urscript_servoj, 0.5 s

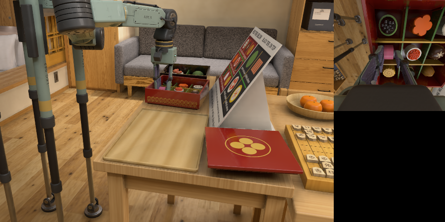R joints 75 105 -80 142 106 -84 -18, 520 -7 802, 0 0 -100, 100 -8 0, 29. Torso joints 559. Base. Camera 751 -1067 1133, -18 91 -37, 98 21 2
servoj([1.3043, 1.8280, -1.4034, 2.4764, 1.8574, -1.4709, -0.3089])
rq_move(194)
set_torso([0.559])
set_base([0.000, 0.000, 0.0000])

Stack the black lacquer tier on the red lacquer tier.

servoj([1.2874, 1.8549, -1.2457, 2.4169, 1.9976, -1.5711, -0.4484])
rq_move(188)
set_torso([0.556])
